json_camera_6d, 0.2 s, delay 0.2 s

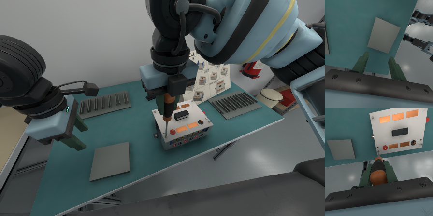R 14 -2 301, 0 68 73, 91 -31 28, 29. L -232 82 311, 0 69 73, 35 68 -64, 52. Base. Head -9 47. Camera 476, 0 -68 -73
{"right": {"position": [0.014, -0.002, 0.301], "rotation": [-0.413, -0.669, 0.618, 0.911, -0.305, 0.278], "gripper": 0.029}, "left": {"position": [-0.232, 0.082, 0.311], "rotation": [0.936, -0.255, 0.243, 0.353, 0.679, -0.644], "gripper": 0.052}, "base": [0.000, 0.000, 0.000], "head": [-0.151, 0.821]}

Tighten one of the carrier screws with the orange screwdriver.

{"right": {"position": [0.015, 0.005, 0.308], "rotation": [-0.301, -0.699, 0.648, 0.954, -0.224, 0.202], "gripper": 0.000}, "left": {"position": [-0.232, 0.082, 0.311], "rotation": [0.936, -0.255, 0.243, 0.353, 0.678, -0.644], "gripper": 0.052}, "base": [0.000, 0.000, 0.000], "head": [-0.151, 0.821]}
